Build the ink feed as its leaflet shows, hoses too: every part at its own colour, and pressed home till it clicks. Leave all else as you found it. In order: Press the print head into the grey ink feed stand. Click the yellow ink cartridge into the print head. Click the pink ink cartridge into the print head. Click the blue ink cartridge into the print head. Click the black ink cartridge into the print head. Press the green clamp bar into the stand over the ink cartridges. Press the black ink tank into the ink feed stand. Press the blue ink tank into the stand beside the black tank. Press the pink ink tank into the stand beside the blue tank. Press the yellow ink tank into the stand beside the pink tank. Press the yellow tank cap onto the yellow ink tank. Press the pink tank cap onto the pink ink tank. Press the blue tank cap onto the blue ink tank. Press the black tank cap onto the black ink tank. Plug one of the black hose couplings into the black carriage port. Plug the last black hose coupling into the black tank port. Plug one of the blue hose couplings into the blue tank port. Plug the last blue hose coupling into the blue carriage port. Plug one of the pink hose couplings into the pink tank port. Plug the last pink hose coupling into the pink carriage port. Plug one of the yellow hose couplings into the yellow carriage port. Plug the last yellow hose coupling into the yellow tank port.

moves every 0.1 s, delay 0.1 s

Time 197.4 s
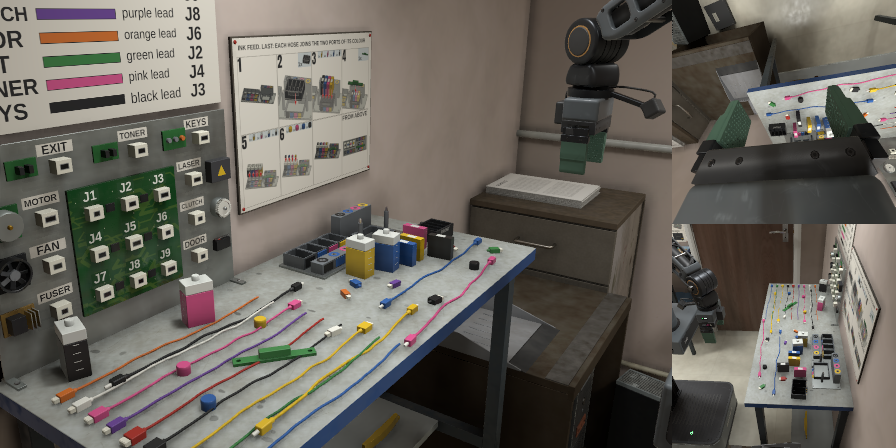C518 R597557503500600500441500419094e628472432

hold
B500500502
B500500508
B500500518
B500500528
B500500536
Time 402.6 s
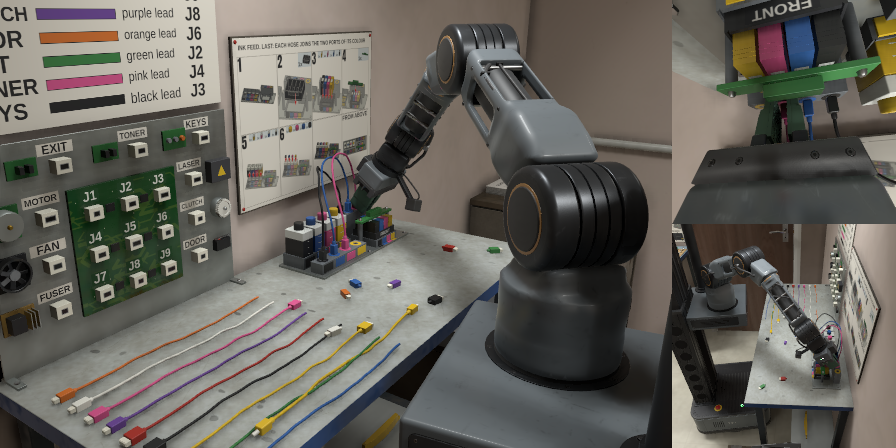C518 R508593569454582534441500419011e546512479

hold
hold
hold
hold
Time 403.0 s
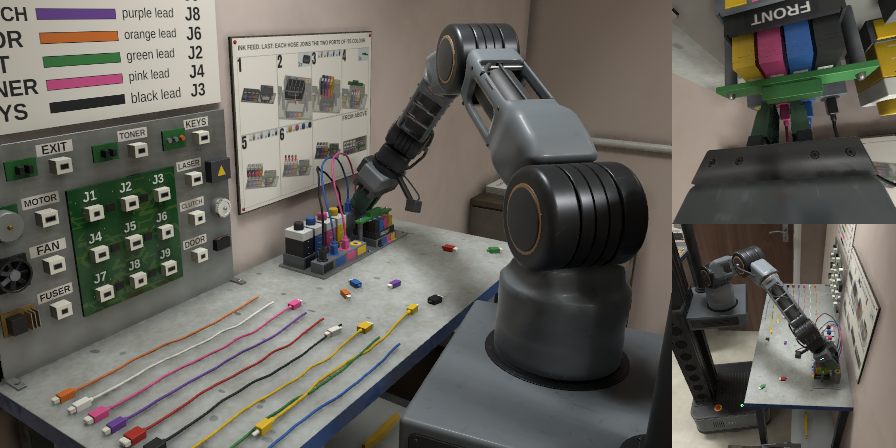C518 R508594569454582534441500419017e546512479

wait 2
R506489495
R512479490499499499500
R515475483498497497500
R514481478496494494500
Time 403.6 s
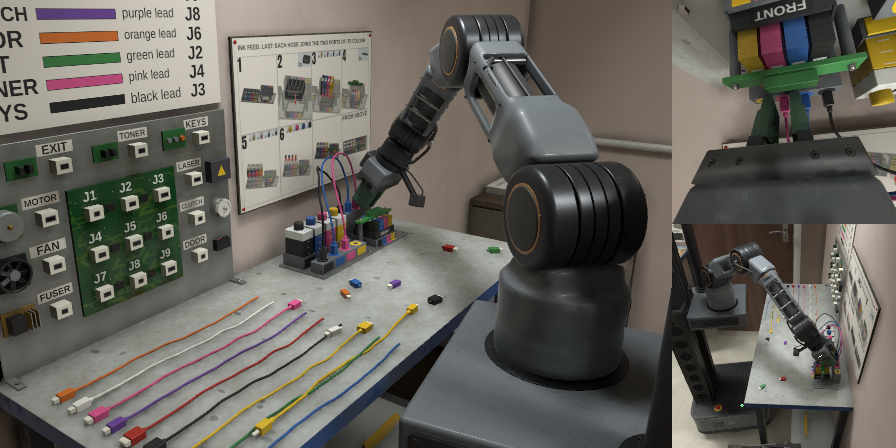C518 R511589567454583533442500419017e547508477

R511489470494488490500
R509497462492483486500
R507504452491477479500
R507508444491473474500
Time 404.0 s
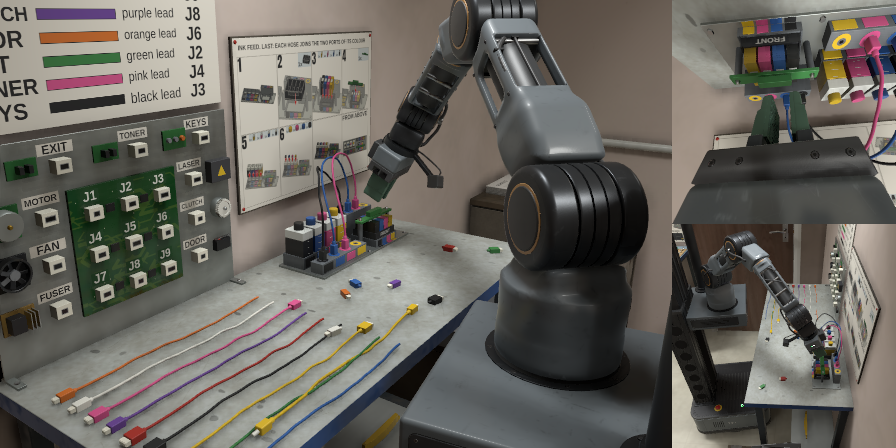C518 R516584554462590520455500411017e548499471

R508510438492470470500
R509510437495469469500
R510509437499468468500
R511508439502469469500
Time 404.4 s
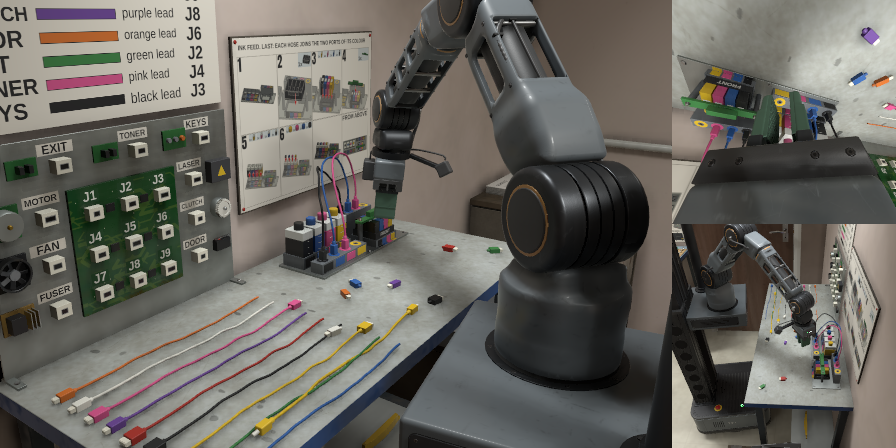C518 R519588530497600501496501400017e542491462

R511508440506469469500
R510508441510469470500
R509506443513468471500
R508505447515469474500
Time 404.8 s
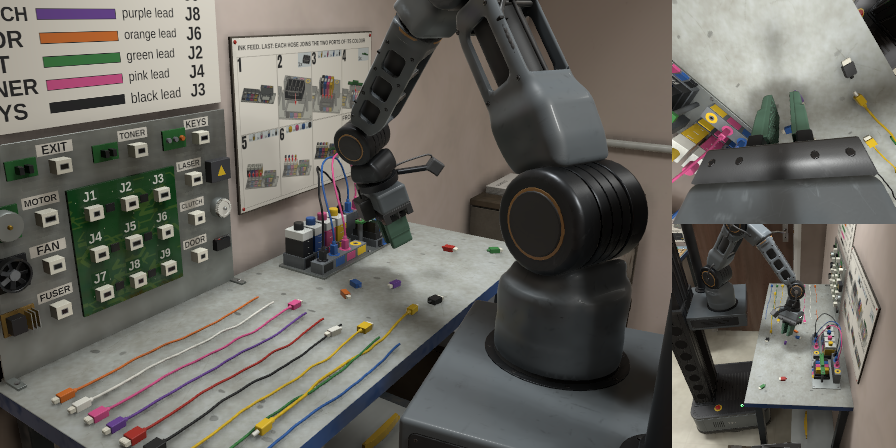C518 R524591504538591517540501408017e536483447

R506504453516472478500
R503505458516476482500
R501507468514482487500
R500511478511487491500
